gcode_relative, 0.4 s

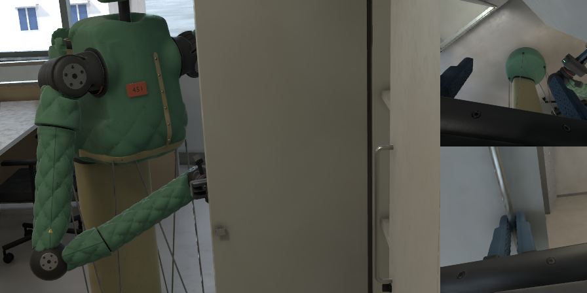R 549 -48 966, 93 -35 11, -35 -94 0, 10. L 529 285 1279, 0 0 -100, 0 -100 0, 110. Camera 1912 -1133 1630, -75 60 -29, 64 77 -7

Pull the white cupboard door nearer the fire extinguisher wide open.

T1 G91 G1 X-59.1 Y42.5 Z0.2 A0.1 B-0.3 C-9.1 S0.1
T2 G91 G1 X-0.2 Y0.5 Z0.0
